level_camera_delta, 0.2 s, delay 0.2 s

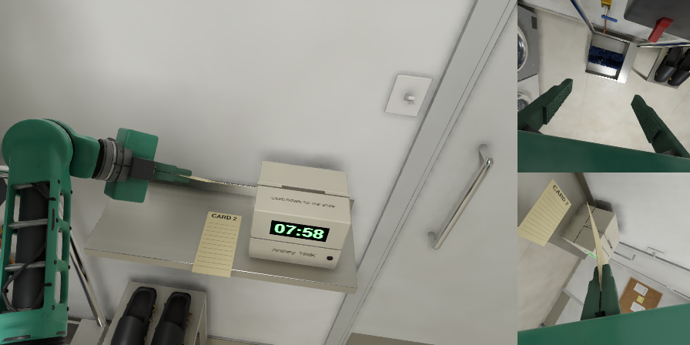R -82 481 514, 80 49 36, 17 -75 65, 0. L -756 712 567, 0 100 0, 99 0 -11, 104. Base. Camera 735, 6 67 74, 100 -8 0

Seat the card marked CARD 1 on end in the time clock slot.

R597445531465492512500 L500500500500500500500 B500500500
